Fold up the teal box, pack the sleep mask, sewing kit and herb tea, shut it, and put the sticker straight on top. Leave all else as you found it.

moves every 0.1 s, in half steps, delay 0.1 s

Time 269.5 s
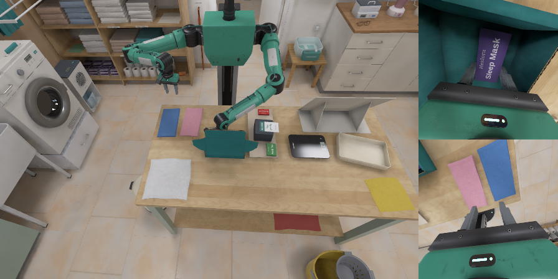C554 R436714497500600500402500522050e373684560 L509775443500600500507500600053e586698491

hold
hold
L503498502500500500514
L502498501498500499506
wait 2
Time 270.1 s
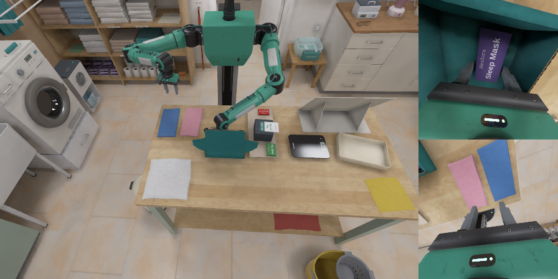C554 R436714497500600500402500522050e373684560 L509775443500600500507500600059e586698491

hold
L503480502
L503452502
L500432503500502500500
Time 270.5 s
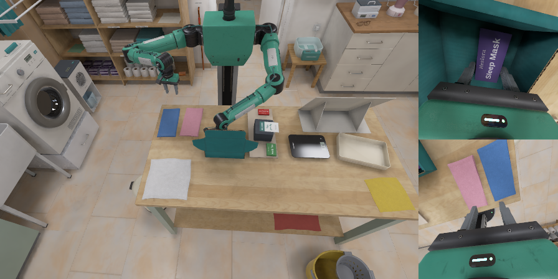C554 R436714497500600500402500522050e373684560 L509773443501600500507500600059e587695490

L500428503
L502428501
L504430501e502462497
L503446502
